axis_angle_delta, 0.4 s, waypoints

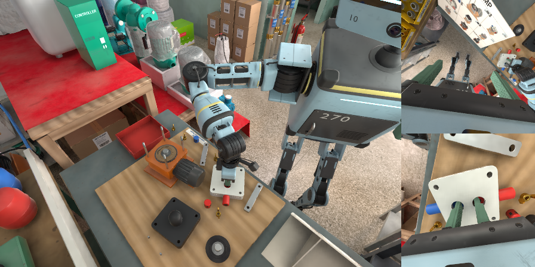R 358 -389 44, 0 1 -100, 99 13 0, 28. L 432 -20 479, 0 0 -100, 0 -100 0, 110. Base. Camera 782 -348 772, -64 -22 -74, -28 96 -3

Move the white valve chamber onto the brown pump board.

right position: 0.0 0.0 0.0; rotation: -0.84 0.52 -0.16 0.1; gripper: 4.3
left position: 0.0 0.0 0.0
base: 0.0 0.0 0.0
